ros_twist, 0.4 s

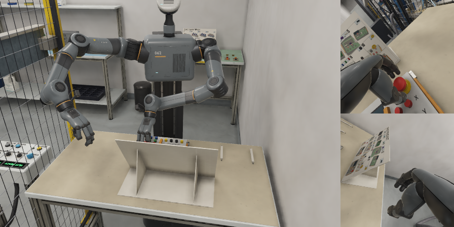R 622 -400 267, 0 0 -100, 66 75 0, 51, tips 16 13 124, 27 81 125, 6 81 125, -13 40 66. L 369 -161 73, 1 1 -100, -93 36 0, 50, tips 17 -13 123, 27 -80 125, 6 -80 124, -13 -40 66. Camera 1590 -121 863, -89 7 -45, 8 100 0

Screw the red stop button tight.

right_twist: {linear: {x: 0.000, y: 0.000, z: 0.000}, angular: {x: 0.00, y: 0.00, z: 0.00}}
right_gripper: {position: 0.051}
right_thumb: {thumb_x: 0.000, thumb_y: 0.000, thumb_z: 0.000}
right_index: {index_x: 0.000, index_y: 0.000, index_z: 0.000}
right_middle: {middle_x: 0.000, middle_y: 0.000, middle_z: 0.000}
right_ring: {ring_x: 0.000, ring_y: 0.000, ring_z: 0.000}
left_twist: {linear: {x: 0.000, y: 0.001, z: -0.007}, angular: {x: -0.03, y: 0.02, z: 0.55}}
left_gripper: {position: 0.050}
left_thumb: {thumb_x: 0.000, thumb_y: 0.000, thumb_z: 0.000}
left_index: {index_x: 0.000, index_y: 0.000, index_z: 0.000}
left_middle: {middle_x: 0.000, middle_y: 0.000, middle_z: 0.000}
left_ring: {ring_x: 0.000, ring_y: 0.000, ring_z: 0.000}
